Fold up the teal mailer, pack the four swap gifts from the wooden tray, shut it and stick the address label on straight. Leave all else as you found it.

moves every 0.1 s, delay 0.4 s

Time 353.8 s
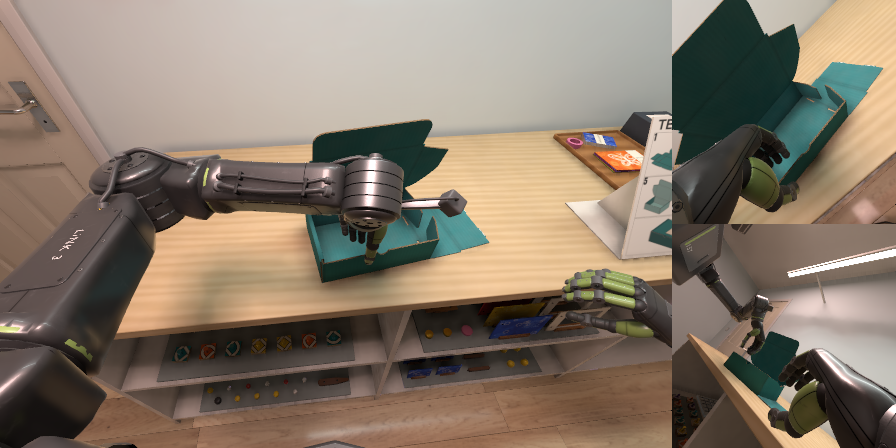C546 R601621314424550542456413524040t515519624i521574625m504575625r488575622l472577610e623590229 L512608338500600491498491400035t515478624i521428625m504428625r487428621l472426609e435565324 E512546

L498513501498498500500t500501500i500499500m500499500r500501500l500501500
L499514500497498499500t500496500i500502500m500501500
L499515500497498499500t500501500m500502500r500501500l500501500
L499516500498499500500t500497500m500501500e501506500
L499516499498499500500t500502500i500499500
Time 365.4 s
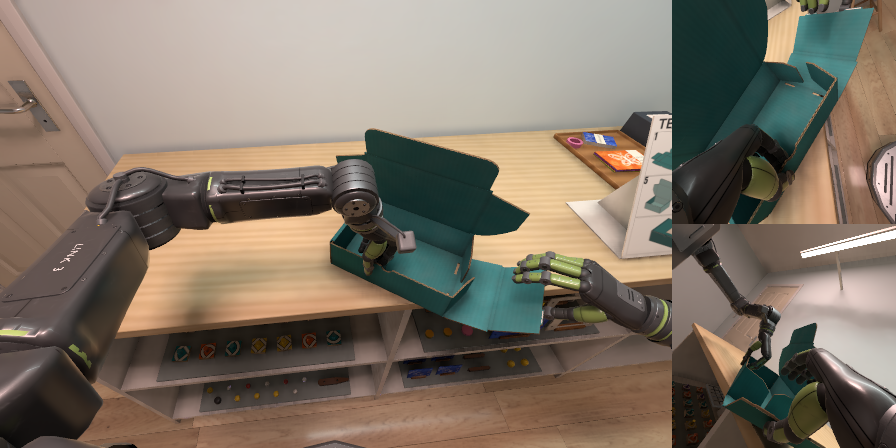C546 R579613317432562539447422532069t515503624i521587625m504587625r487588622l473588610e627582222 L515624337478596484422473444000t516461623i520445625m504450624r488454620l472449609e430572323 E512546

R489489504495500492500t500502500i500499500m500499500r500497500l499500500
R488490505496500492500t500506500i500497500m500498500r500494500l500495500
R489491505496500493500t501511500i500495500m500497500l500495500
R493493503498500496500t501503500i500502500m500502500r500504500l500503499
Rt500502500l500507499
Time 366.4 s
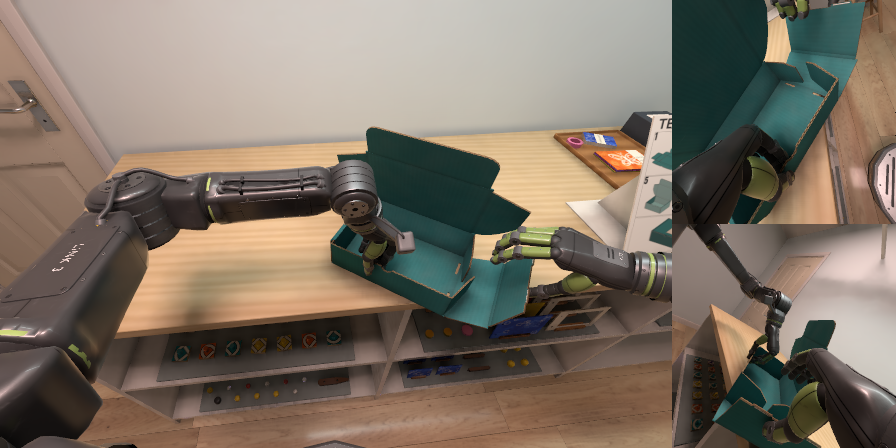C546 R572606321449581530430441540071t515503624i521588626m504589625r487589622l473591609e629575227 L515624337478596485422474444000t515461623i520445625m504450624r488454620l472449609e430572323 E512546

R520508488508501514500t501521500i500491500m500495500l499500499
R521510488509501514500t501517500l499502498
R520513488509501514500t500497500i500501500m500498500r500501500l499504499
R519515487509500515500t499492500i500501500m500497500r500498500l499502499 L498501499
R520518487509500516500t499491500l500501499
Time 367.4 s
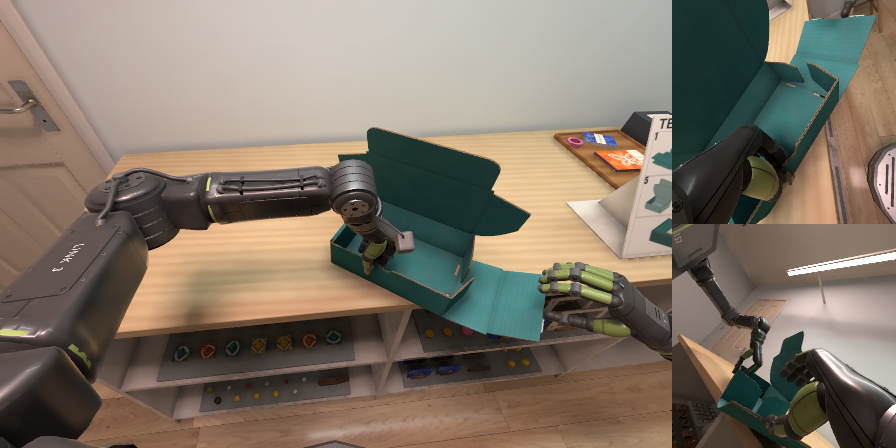C546 R586614313425549545458413526056t515511625i521581626m504582625r487583622l472585610e626584220 L515624337478596485422473444000t515461623i520445625m504450624r488454620l472449609e430572323 E512546

hold
hold
R506511494502501504500t500505500i500495500m500495500r500495500l500495500
R513523489505501508500t500511500i500489500m500489500r500489500l500489500
R511527489506501510500t500504500i500496500m500495500r500494500l500494500 L499502499
R506525493505500509500t500508499i500496499r500494500l500495500
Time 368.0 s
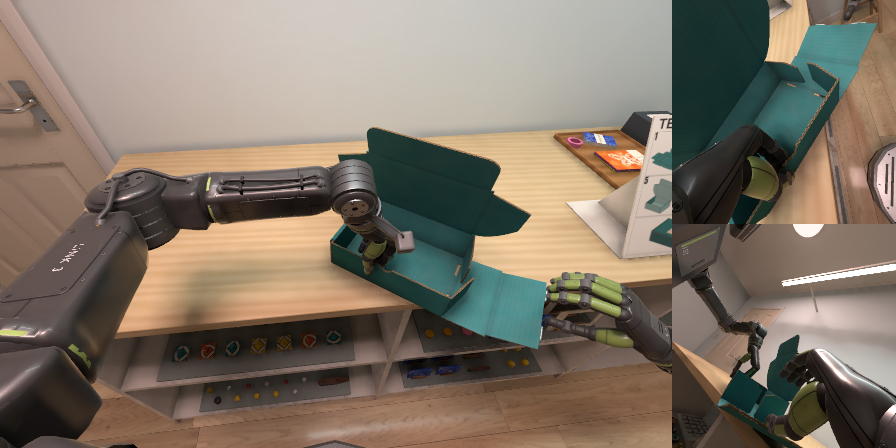C546 R589617311422540547465409521055t515512624i521581626m504581625r487582622l472584609e624589221 L515624337478596485422473444000t515461623i520445625m504450624r488454620l472449609e430572323 E512546

R500524497503500506500t500503500i500495500m500495500r500495500l500496500 L498503498
R497521500502500503500t500509500i500495500m500495500r500494500
R496517500t500503500i500496500m500495500r500494500l500495500
R495513501501500501500t500504500i500496500m500496500r500497500
R490508504501500502500t500505498i500496499m500498499
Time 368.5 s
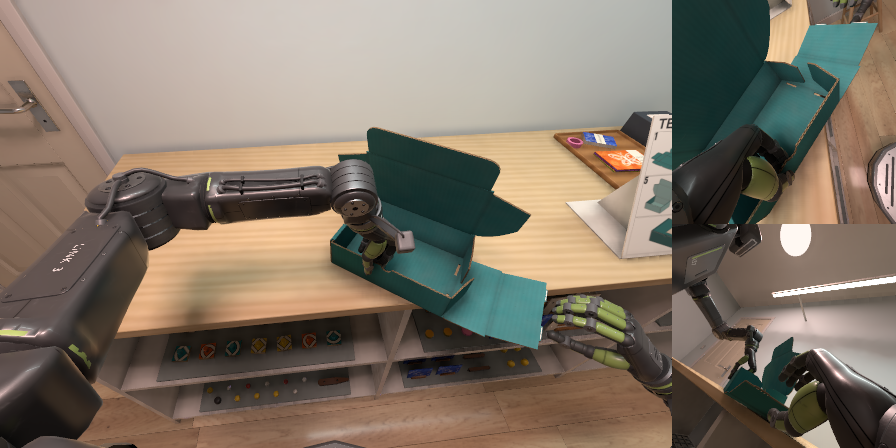C546 R594626307418528551477404515040t515519625i521574626m504574625r487574622l472576609e618600225 L515624337478596485422473444000t515461623i520445625m504450623r488454620l472449609e430572323 E512546

R485503508501500502500t501512497i500493499m500496499r500501500
R480500511502500501500t500501500i500499500m500499500
R477500513502500502500t500500501i500500501 L499503498
R479498512502500503500t499496501i500503500l500501500
R483495510502500504500t500494501i500505500m500504500r500504500l500504500
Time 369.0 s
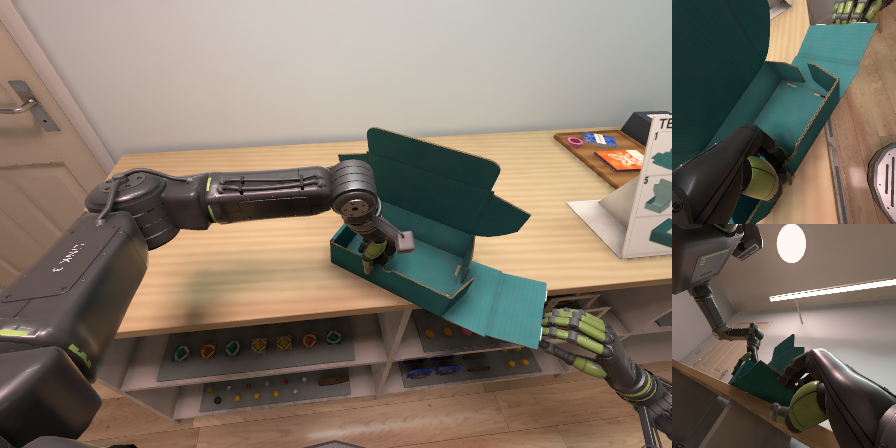C546 R591636308417520552483402511025t515527624i521566625m504567625r487566622l472569609e612608230 L515624337478596485422473444000t515461623i520445625m504450623r488454620l472449609e430572323 E512546

R486493508503500505500t500492501i500507500m500506500r500505500l500505500
R486492508503500505500t500492500m500506500r500505500l500505500
R486492507503500504500t500493500i500505500m500507500r500504500l500504500
R485492507502500503500t500495500i500505500m500508500r500504500l500504500
R486492507502500503500t500496500m500508500r500504500l500504500 Lt494474487m500502499
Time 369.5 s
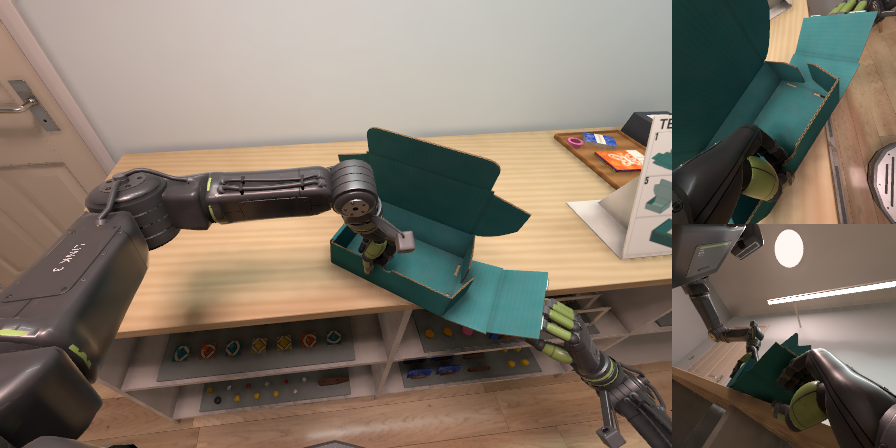C546 R582636314416514552488401508022t515529624i521566625m504567625r487568622l472570609e608612234 L515624337478596485422473444000t515461623i520445625m504450623r488454620l472449609e430572323 E512546

R487492508502500503500i500505500m500507501
R487491508504500505500i500507501
R487491507506500508500i500508502m500505502
R489491505506500510500t500499500i500509502m500502501
R492492503506500510500i500503500m500497500
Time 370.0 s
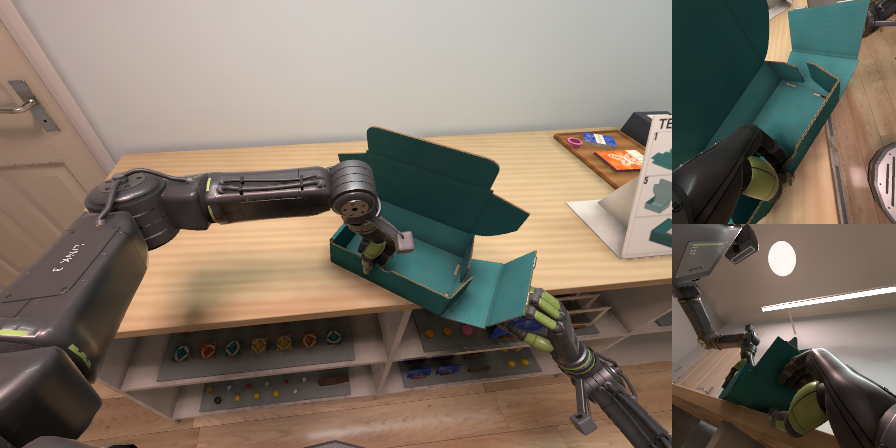C546 R576632318415505553496400503039t515519624i521572625m504574624r487575622l472577609e605614236 L515625337478596485422473443000t515462623i520446625m504450623r488454620l472449609e430572323 E512546

R495493502503500504500i500499500m500496500
R496494501499500498500t500501500i500497500m500496500r500499500l500499500
R497495500497500495500t500505500i500498500m500501500
R497497500497500495500t501510499i500495499m500499500
R497498500t501508499i500497499r500497500l500497500
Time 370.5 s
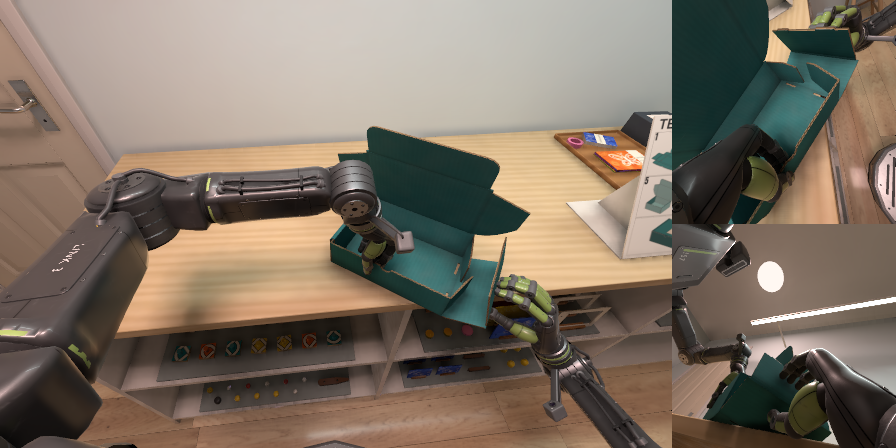C546 R571627321416486552512401493047t515517624i521579626m504580625r487577622l472579609e598619241 L515625337478596485422474443000t515462623i520446625m504450623r488454620l472449609e430572323 E512546

Rt501508499i500497500r500496500l500496500
Rt501506499i500499500
Rt500505500m500499500
Rt500504500i500501500
R498498501498500498500t500503500r500501500l501501500
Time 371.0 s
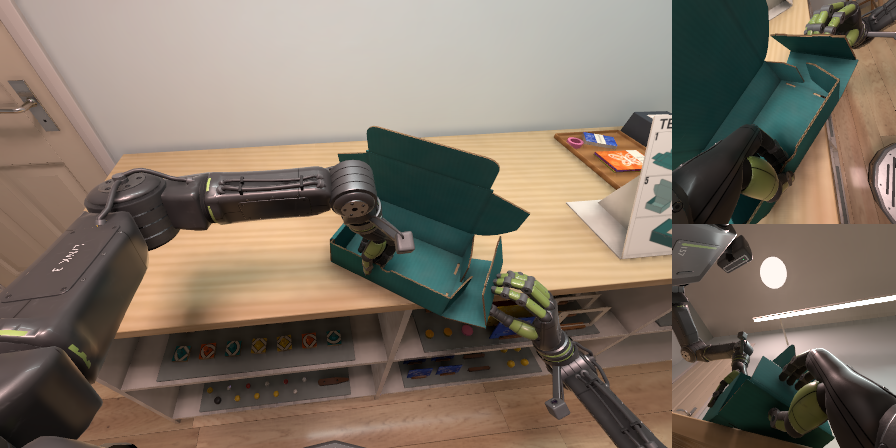C546 R570626321415492553507400496042t515519624i521575625m504577625r487576622l472578609e601617238 L515625337478596485422474443000t515462623i520446625m504450623r488454620l472449609e430572323 E512546

R498498501497500496500t500501500i501500500l501500500
R498499502497500495500t501500500i500499500m500497500r500503500l500503500
R497499502497499494500i500501500m500499500r500501500l500501500
R497499501497500494500t500505499i500498500r500497500l500498500
R498498501497500495500t500508499i500497500m500499500
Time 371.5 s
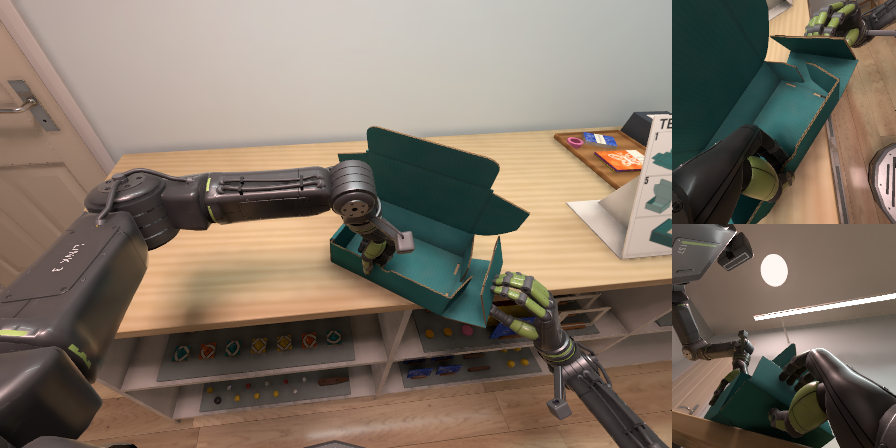C546 R570626322415495553505400498041t515520624i521575625m504577625r487573622l472575609e602617237 L515625337478596485422474443000t515462623i520446625m504450623r488454620l472449609e430572323 E512546

R498498501497500495500
R498497501497500495500t500507499i500497500m500498500l500499500
R497496501496500494500i500497499l500499500
R496495502496500493500t500505500i500498500
R496493502496500493500t500502500i499500500m500501500
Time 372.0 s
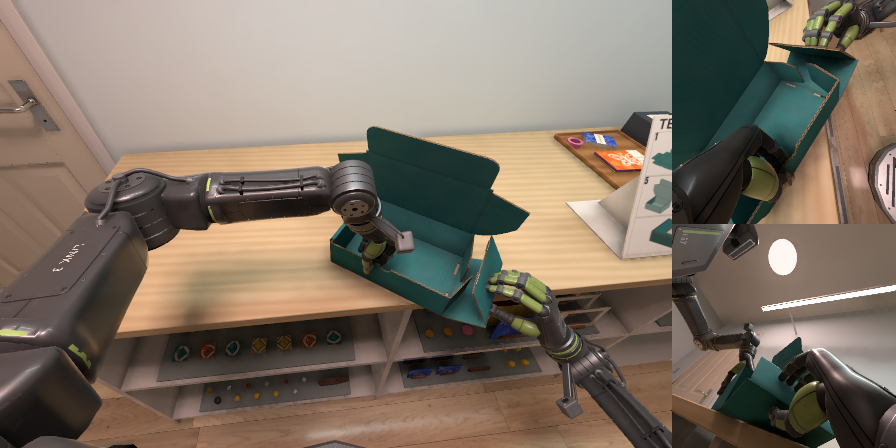C546 R569626322415506552495400503039t515521624i521574625m504576625r487571622l473573609e606614235 L515625337478596485422474443000t515462623i520446625m504450623r488454620l472449609e430572323 E512546

R495492502496500493500t500500499i500502500m500502500r500501500l500501500
R495493502496500493500t500501499i500502500m500501500 Li500517493m500501500
R495493501496500493500m500499500
R495493501496500494500l500501500 Li500518492
R494494502496500494500i500499500m500500501r500499500l500499500
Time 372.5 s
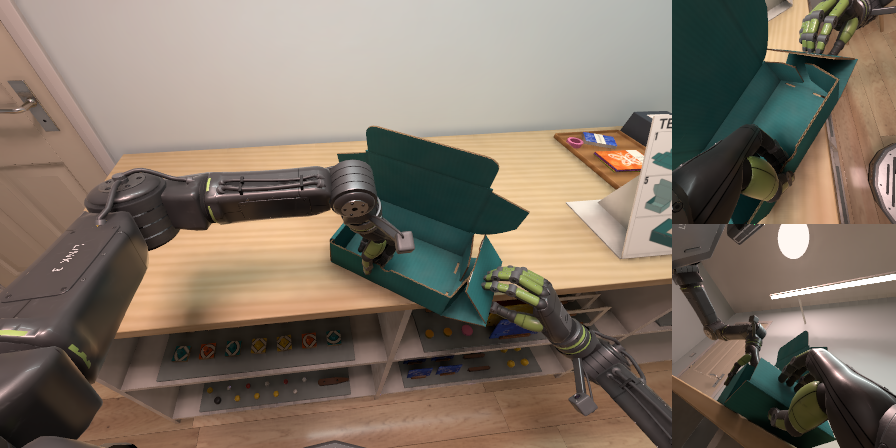C546 R568625323417520551483402511040t515519625i521573625m504575625r487571622l473573609e610609232 L515624338478596485422474443000t515462623i520446625m504450623r488454620l472449609e430572323 E512546

R494494503497500493500t501511499i500497500m500499500 Li500516493
R494493503497500493500t501513499i500496500 Lt489472486i496512495m501504498
R493492503496500493500t500511500i500498500r500501500l500501500
R491491504495500492500t500506500i500502500m500501500r500504500l500504500
R489490505495500492500t500503500i500504500m500502500r500506500l500506500 Lt493473487i498515493
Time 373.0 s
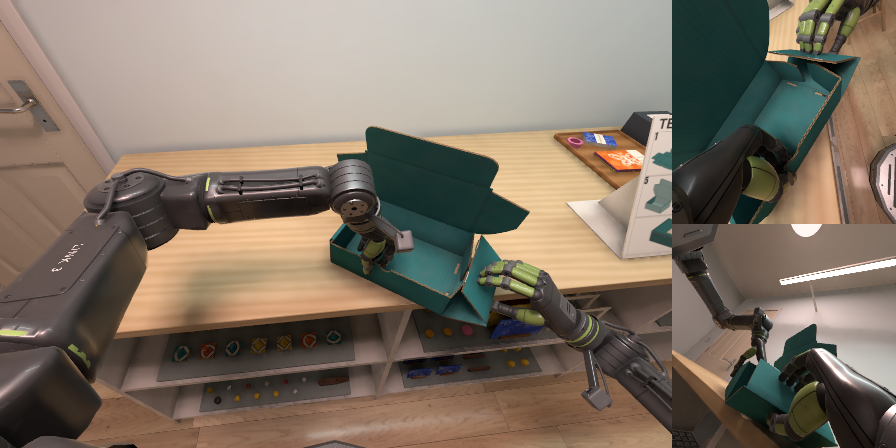C546 R567623324420535549471406519045t515514624i521574625m504575625r487571622l472573609e615603230 L515624338478597486422474443000t518463624i525446625m504451623r488454620l472449609e430572322 E512546

R489490505495500492500i500505500r500505500l500505500
R491493503i500504500m500502500
R494496501i500497500m500500501r500494500l500494500 Li500517493m500505497
Rt501514499i500492500m500496500
Rt502520497i500489498m500494499
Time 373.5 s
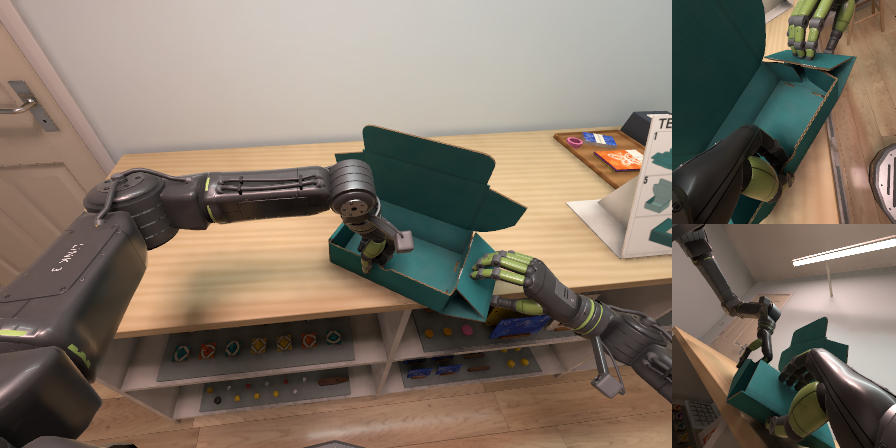C546 R564621326427551546457414527051t514509624i521575625m504575625r487575622l472577610e620596230 L515624338478597485422474443000t514463623i520446625m504451623r488454620l472449609e430572323 E512546

Rt502516498i500492499 Lt495474488i502519491
Rt501509499m500496500r500496500l500496500
Rt500501500r500495500l500495500
Rm500497500r500495500l500495500
R498498500499499498500i500498500m500499500r500498500l500498500
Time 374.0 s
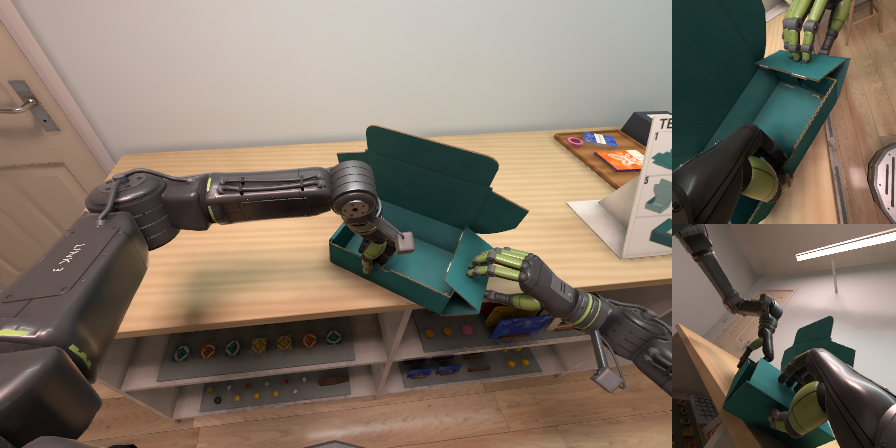C546 R563620326428553545455415528035t515522624i521570625m504573625r487570622l472572610e621594230 L515625337478596485422473444000t512462623i518446625m503450623r488454620l472449609e430572323 E512546

R494496503497499495500t500501500i500501500m500501500r500502500l500502500 L498502499
R491494505496500492500t500501500i500502500m500503500r500505500l500505500
R490493507495500491500t500498500i500504500m500505500r500507500l500507500 L498502500
R490493507495499491500t500501500i500501500m500501500r500502500l500502500
R489494507494499491500t500499500i500502500m500502500r500502500l500502500 Lt497474488m501506496
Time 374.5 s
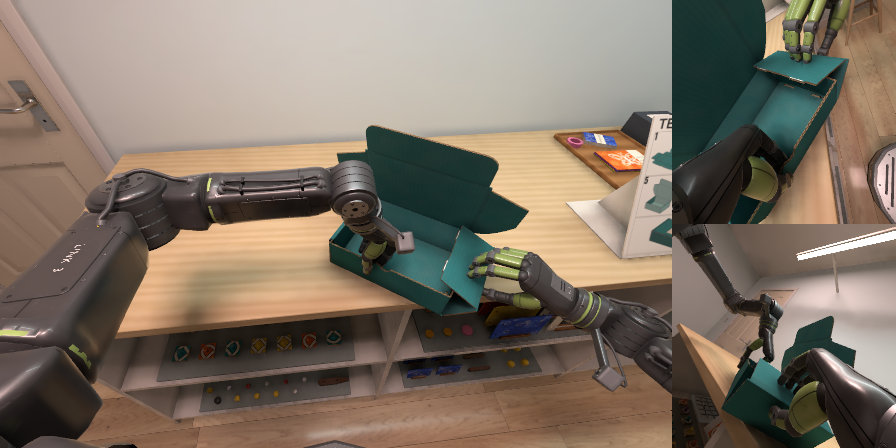C546 R563619326429555543453416529031t515522624i521568625m504570625r487565622l472567610e621594231 L515625337478596485422473444000t512463623i517446625m503450623r488454620l472449609e430572323 E512546

R489495506494500490500t500495500i500508500m500505500r500508500l500508500 L499502500
R490495505495500490500t499493500i500510500m500506500r500510500l500509500 L499502501
R490497505494500490500t499493500m500506501l500507499 Le502497501
R489498505494500490500t499495500i500503501m500504501
R489499505494500489500m500503501 L499502501
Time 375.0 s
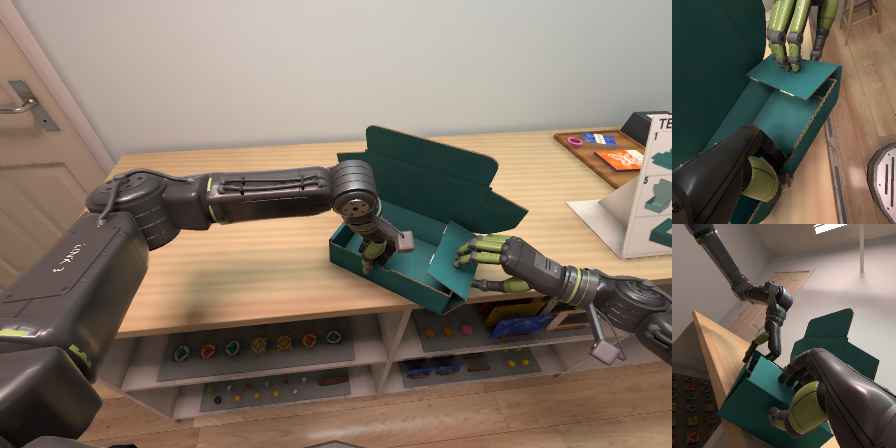C546 R558617330437569537441427535037t516520624i521571625m504573625r487571622l472573610e624587236 L515625337478596484422473444000t512462623i517446625m503450623r488454620l472449609e430572323 E512546

R490500505493500489500
R492501505493500489500t500503500i500499500r500495500l501495500
R494502503494501490500t501510499i500496499m500498499 L498502500
R496502502495500491500m500497499
R498503502495500491500
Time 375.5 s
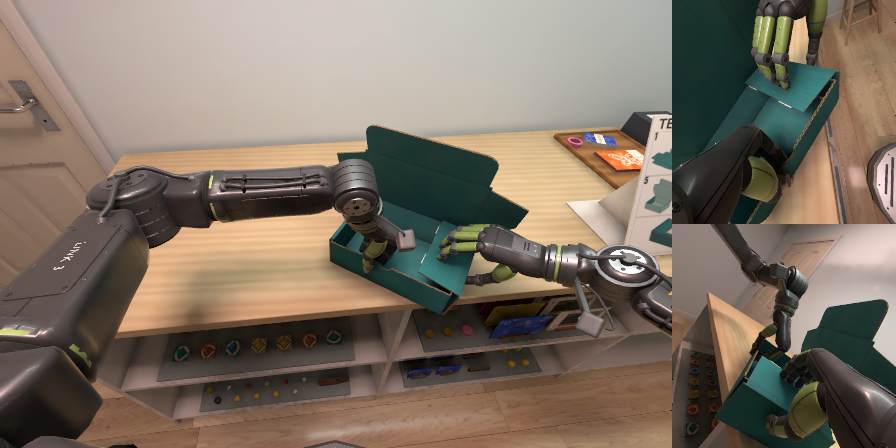C546 R554617333454585527428447543055t515511624i521581626m504581625r487580622l472582609e625579244 L516625338478596484422473444000t512463623i517447624m504451622r488454620l472449609e431571323 E512546

R498503502495500491500t500507500i500498500m500497500r500498500l500499500
R497504501495500491500i500498500m500497500
R497505501495500492500t500506500i500498500l500498500
R498504501497500495500
Lt498473488i502517492
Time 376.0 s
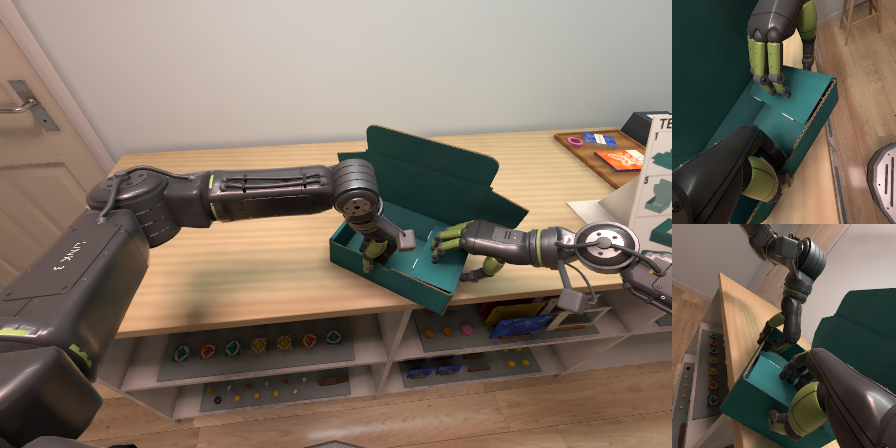C546 R552619334469593518420464548047t516517624i521578625m504580625r487576622l473577609e625572252 L516625338478596484422473444000t512463623i517447624m504451622r488454620l472449609e431571323 E512546

hold
Li500515494m501504498
R498501500500500499500 Lt494472487i496509496m500501500
R498503500498500496500
R498504501496499494500 L500503499i499514494
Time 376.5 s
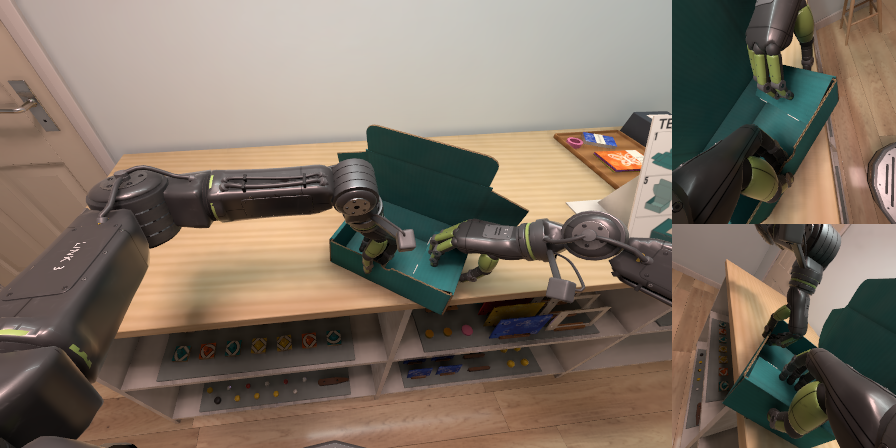C546 R552620334479597512417476550043t516518624i521576625m504578625r487574622l473575609e624568256 L516625339478596485422473444000t515463624i523446625m504453621r488454620l472449609e431571323 E512546

R498505501495499493500
R499506501495499493500t499506499i500498500m500498500r500498500l500499500
R500507500496500493500
R501508500497500494500i500498500l500498500
R501507499497500495500t499506499i500498500m500498500r500498500 L501502499
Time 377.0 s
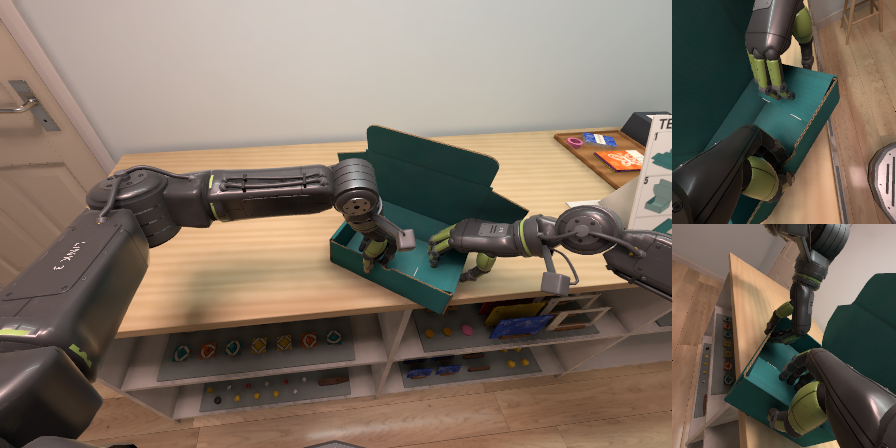C546 R553621335486599508415484551042t516519624i521575625m504577624r487574622l473575609e623567259 L516625338478596485422473444000t515463623i522445625m504452622r488454620l472449609e431571323 E512546

R501507498497500495500r500498499
R501507498497500496500t500504500i500498500m500498500l500499500
R501506498497499496500i500498500l500499500
R501506498497499496500t501504500i500497500m500498500l500498500
R501505497498500496500
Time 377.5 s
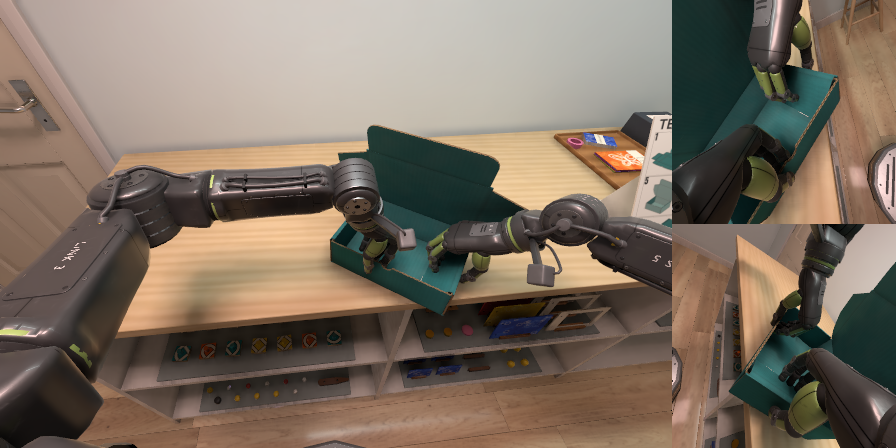C546 R554624334497600502414497551037t515522623i521573625m504575624r487571622l473573609e621565263 L516625338478596484422473444000t515463624i523445625m504452622r488454620l472449609e432571323 E512546

R501504497498500496500i500497500m500498501l500498500
R501503497498500497500t500503500l500498500
R500502498498500498500t500503500i500497500m500498500
R500502498t500504500i500497500m500497500l500498500
Rt500504499i500496499l500498500 Lt497473488
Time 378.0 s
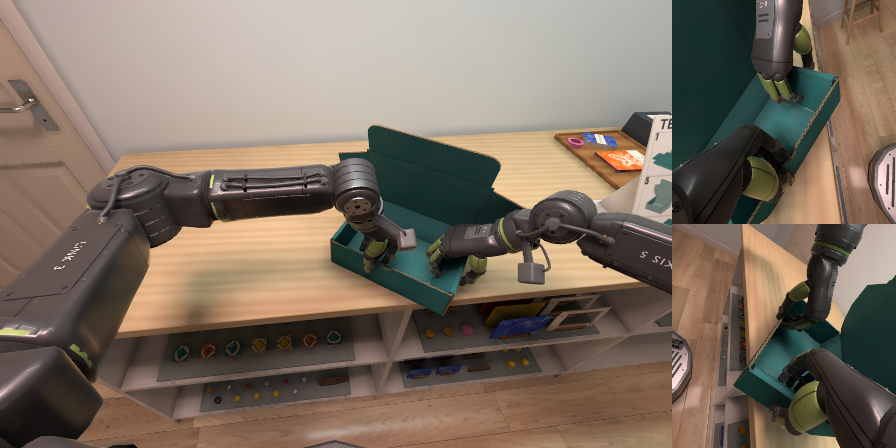C546 R555626334505600498414505551031t516526624i521571625m504573624r487570621l473571609e619564266 L516625338478596484422473444000t515463624i523445625m504452622r488454620l472449609e432571323 E512546

Rt501506499i500496500m500497500l500498500
Rt501507498i500495499m500497499l500498500
Rt501508498m500497499
Rt501509498i499494499m500497499
Rt501510498l500499500
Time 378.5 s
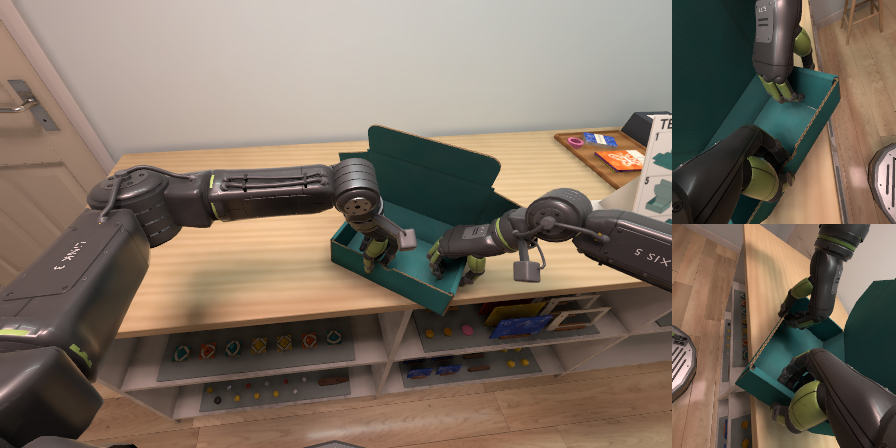C546 R555627333507600496414508551027t516528624i521569625m504570625r487570621l472568609e619563267 L516625338478596484422473444000t515463624i523445625m504452622r488454620l472449609e432571323 E512546

Rt501511498i500494499m500497500r500499500
Rt501512497i500494499l500499500
Rt502514496i500492498m500496499l500498500 Lt498472487m501502499
R499499499501500502500t502515496i500491498r500499500
R500498499502500504500t502516495m500495498
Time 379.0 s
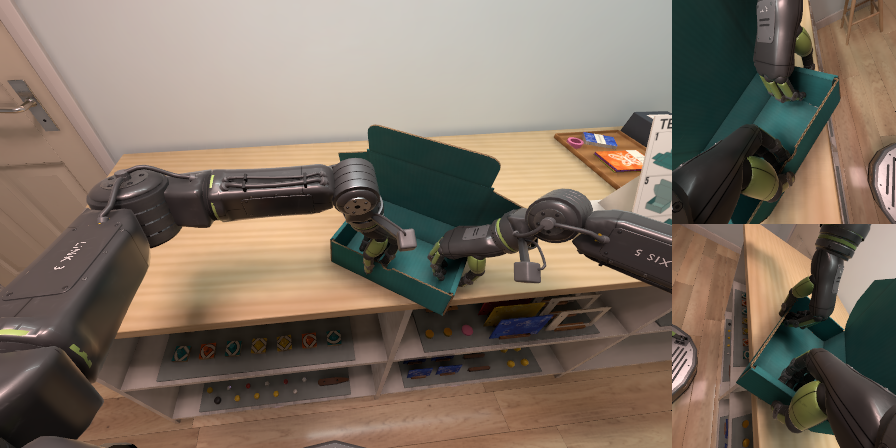C546 R555627333507600496414508551022t516530623i520566625m504567624r487570621l472567609e619563267 L516625338478596484422473444000t515463624i523445625m504452622r488454620l472449609e431571323 E512546

R500497498503500505500t502518495i500490498r500499500l500499500 L500502498m500503498
R500496498503500505500t502518494i499489497r500499500
R500496498503500504500t502519493i499488496m500494498r500498500l500499500
R501496499502500503500t502521493i499487496l500499500
R501496498502500503500i500486496m500493499r500498500
R502496498502500503500t503522492m501493498r500498500
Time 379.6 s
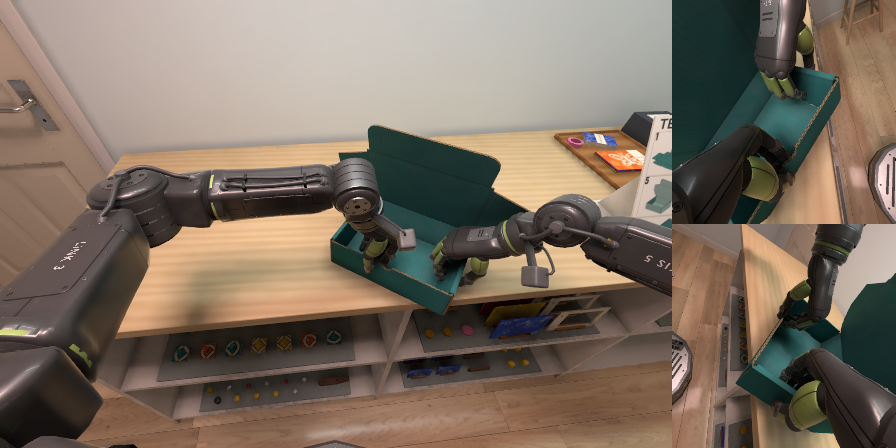C546 R555626333502600499414502551020t515531623i521566625m504566625r487568621l472564609e620564264 L516625338478596484422473444000t515463624i523446625m504452622r488454620l472449609e431571323 E512546

R501497499502500502500t503523491i500485495m501492498l500499500
R501498499501500501500t503524491i499483494m500491497r500498500l500498500
R501498498500500501500t502525490m500491497r500498500
R501497498500500501500t503526489i499481493m500490496r500497500
Rt503527488 Lt499473488m501503499
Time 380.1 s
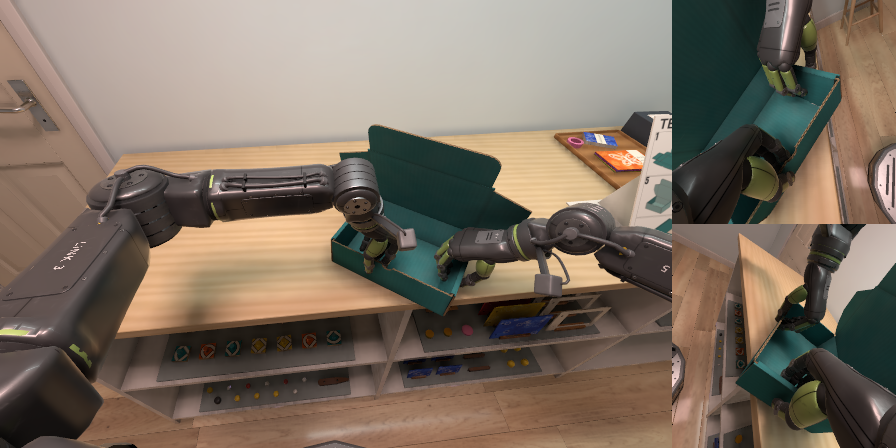C546 R556626332496600503414495551017t516533623i521565625m504565625r488566621l472563609e622565260 L516624338478596484422473444000t515463624i523445625m504452622r488454620l472449609e431571323 E512546

R501498499
Rt503528488i499480493m500489496r500496499
hold
Lm500505497
hold
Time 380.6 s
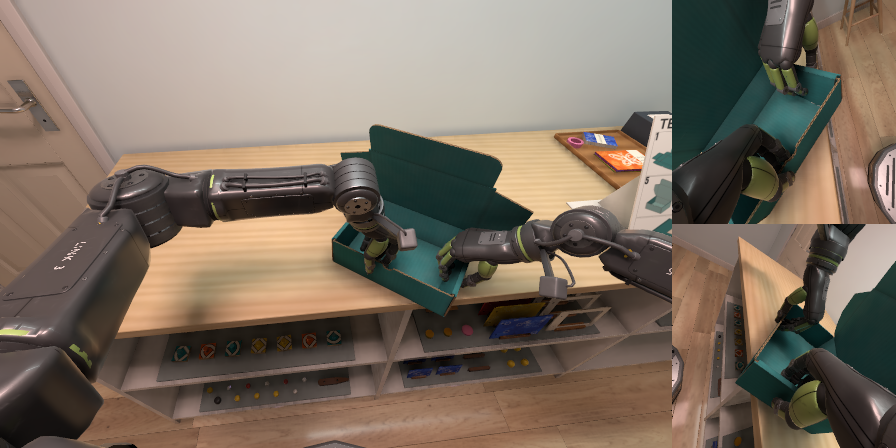C546 R556626332494600503414494551016t516534623i521565625m504565625r487564621l472561609e622566259 L516624338478596484422473444000t516462624i523445625m504452622r488454620l472449609e431571323 E512546

Rt502527489m501490496
R498498499t502524490i499482493m501491496
R496499499500501499500t501520492i499485495m501492497r501498499
R495499499499502498500t500509497i499494498m500497499r500499500
R495499500499502498500t500500499i500501500m499501500r500501500l500501500
R495501501499501498500t500499500i500504500m499504500r500504500l500503500
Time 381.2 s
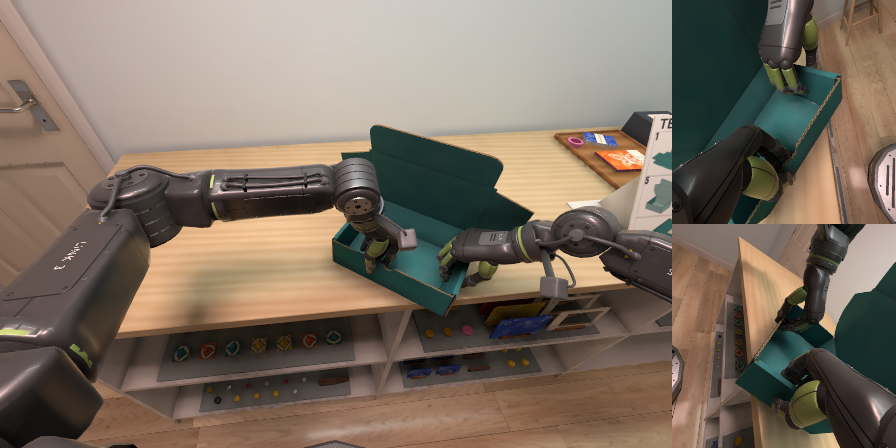C546 R556626331494600503414494551016t516534624i522564626m504565625r487564621l472561609e622566259 L516624338478596484422473444000t516462624i523445625m504452622r488454620l472449609e431571323 E512546

R496504500498500497500t501502499i500502500m500502500r500502500l500502500
R497506500498500497500t501501500i500503500m500503500r500503500l500503500 Li497516493m500504498
R498508500498500497500t501501499i500502500m500502500r500503500l500503500
R497508500498500497500i500503500m500503500e496498508
R497508500498500497500t500501499i500502500m500502500l500502500
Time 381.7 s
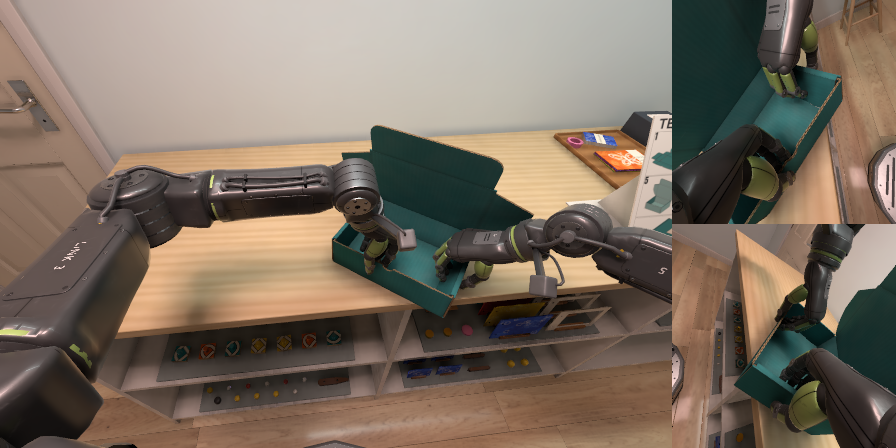C546 R555626332498600502415497553023t516528624i522567625m503567625r487565621l472563609e622565261 L516625338478596484422473444000t516462624i523445625m504452622r488454620l472449609e431571323 E512546

R498507500498500497500m500502500
R499506501498500497500t499501500i500499500m501500500r500497500
R499503500t500513498i499492499m501495499r500496500
Rt501524493i499486497m501492498
Rt503532488i499484495m500491497
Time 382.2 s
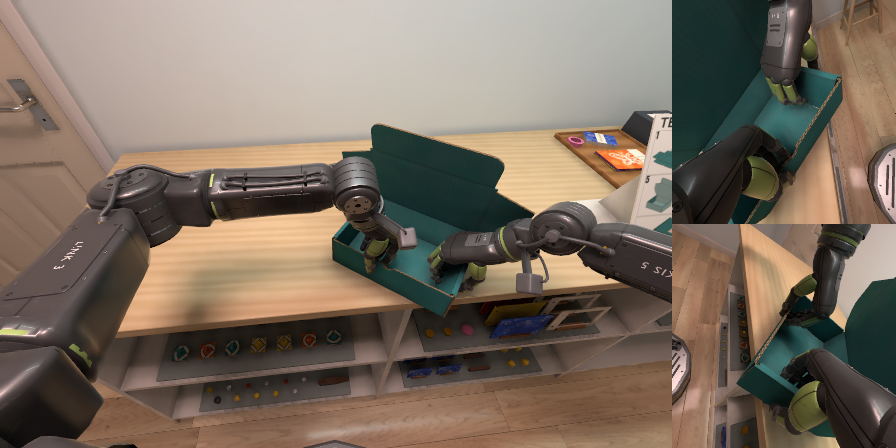C546 R555629332503600498415503553029t516526624i521570625m503570625r487569621l472566609e620564264 L516624338478596484422473444000t516462624i523445625m504452622r488454620l472449609e431571323 E512546

R499500499501500501500r500496499
R499500499502500502500t503530488i499485495m500492497l500498500
R499499499502500504500r501496499
R499498499503500505500t503528489m500493498r501496499
R499498499504500505500i500487496
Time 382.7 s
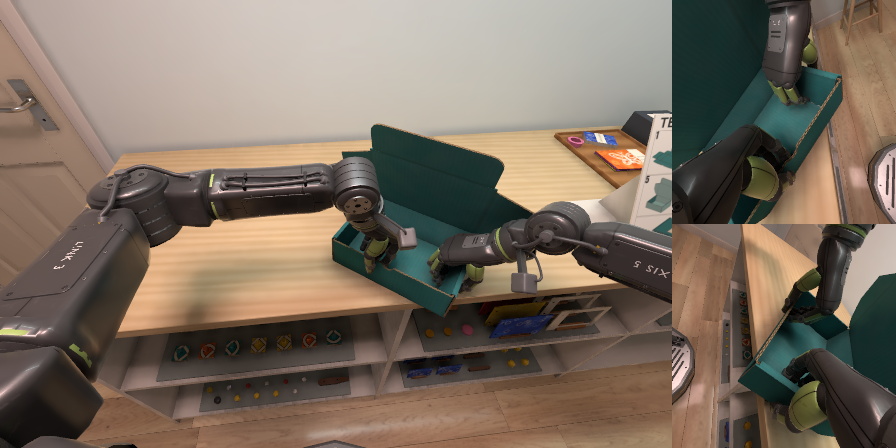C546 R555631332505600497415506553023t516529624i521567625m504567625r487566621l472567609e619564266 L516624338478596484422473444000t516462624i523445625m504452622r488454620l472449609e431571323 E512546

R499497499504500505500t503524490r500496499
R499496500503500505500
R499496500503500505500t503523491i500486496m500493498r500496499l500498500
R499496499503500505500
R499496499503500505500l500497500
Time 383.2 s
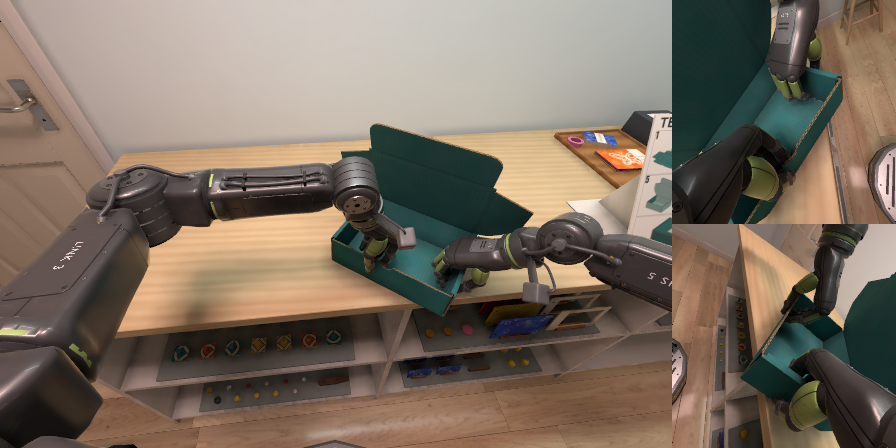C546 R556631331498600501415498553013t515535622i520563624m504564624r488563621l472565609e621566261 L516624338478596484422473444000t516462624i523445625m504452622r488454620l472449609e431571323 E512546

R499496499503500504500t503522491i499488496m501495499r500497499l500497500
R499496499503500504500t504522491r500497499
R499496499503500504500i499488496m501495499l500498500
R499496500503500503500t504523490i499486495m500494498r500496499l501498500
R498496500m500493498
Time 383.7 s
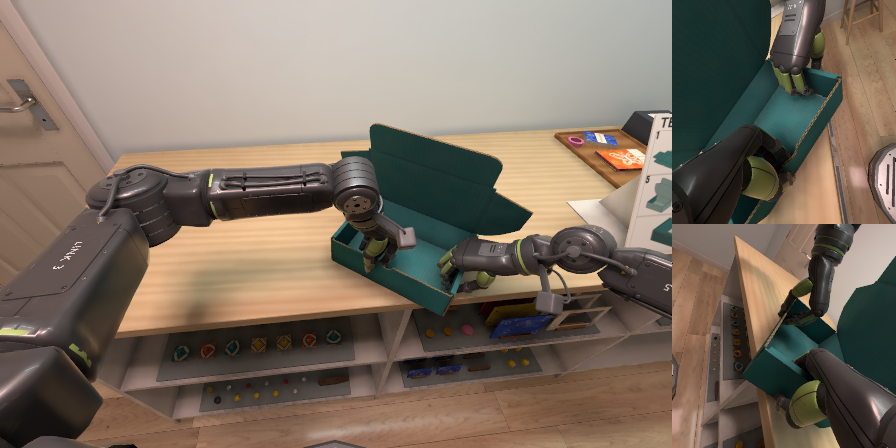C546 R557631331490599506416489553004t515540621i521558624m504559623r488560620l472562609e623568257 L516624338478596484422473444000t516462624i523445625m504452622r488454620l472449609e431571323 E512546

Lt499473487i497517492
Rr501496499l500498499
Rt504524489r501496499
R498497500499501499500 Lt498472487m501501500
R498498500498500496500
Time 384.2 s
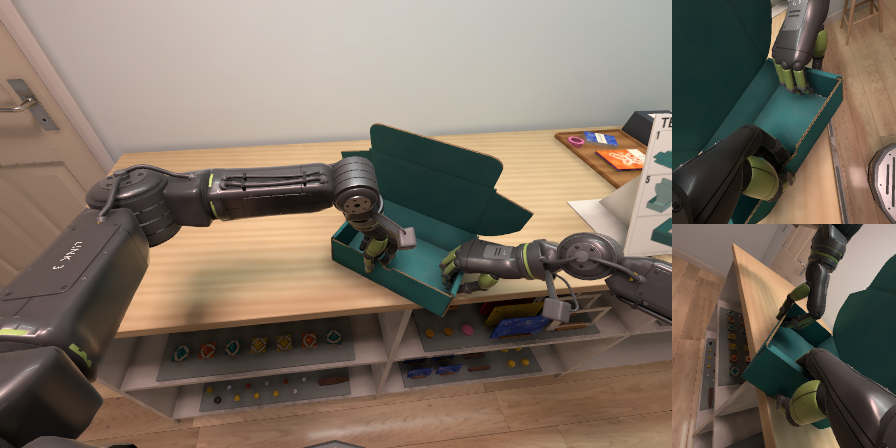C546 R557631330486599509416483552004t516540622i520558624m504559624r487559621l472561609e624569254 L516624338478596484422473444000t516462624i523445625m504452622r488454620l472449609e431571323 E512546

R498499500497500494500
R498500500497500494500
R498501500497500495500
R498502500497500495500
R498502500497501495500
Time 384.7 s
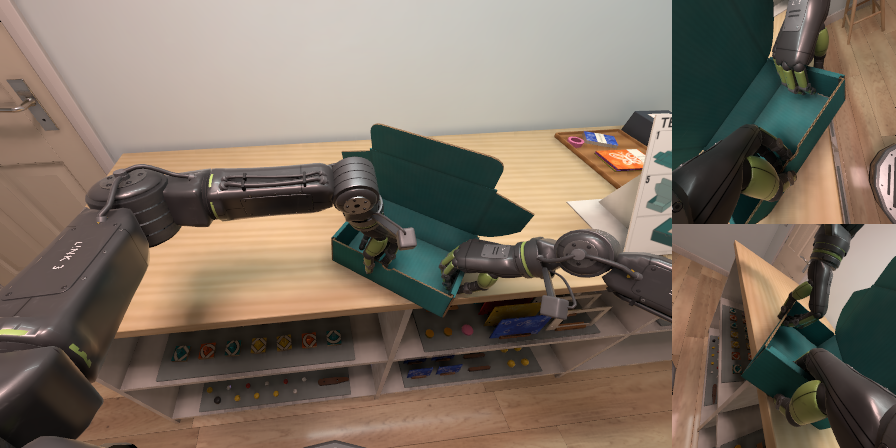C546 R557631330490599506416488552004t516540622i520558624m504558624r488559621l472560609e624568255 L516624339478596485422473443000t518463624i526446625m505453622r488454620l472449609e431571323 E512546

R498502500497501495500t503522490i500488495m500495498
R499502500498500496500t503520491i500490496m500496498
Rt502518493i500491497m500497499
Rt502514495i500493498m500498499r500498499l500501501
Rt501511496i500495498m500499500 Lt498472487i494518492m500502499
